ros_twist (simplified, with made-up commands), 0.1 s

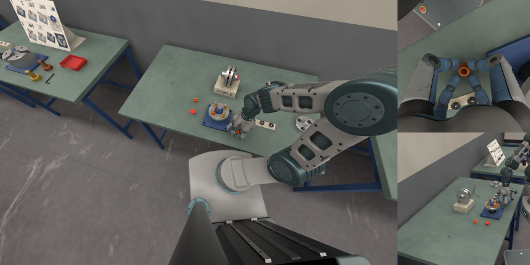R 292 -83 26, 0 0 -100, 100 -5 0, 30, tips 0 -25 158, 25 0 158, 0 25 158, -25 0 158. Base. Camera 0 158 684, 42 -4 -91, -9 -100 0

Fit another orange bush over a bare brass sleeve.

twist: {linear: {x: 0.000, y: 0.000, z: 0.000}, angular: {x: 0.00, y: 0.00, z: 0.00}}
gripper: {position: 0.022}
thumb: {thumb_x: 0.000, thumb_y: 0.068, thumb_z: -0.001}
index: {index_x: -0.047, index_y: 0.000, index_z: -0.003}
middle: {middle_x: 0.000, middle_y: -0.058, middle_z: -0.001}
ring: {ring_x: 0.047, ring_y: 0.000, ring_z: -0.003}
cmd_vel: {linear: {x: 0.000, y: 0.000}, angular: {z: 0.00}}
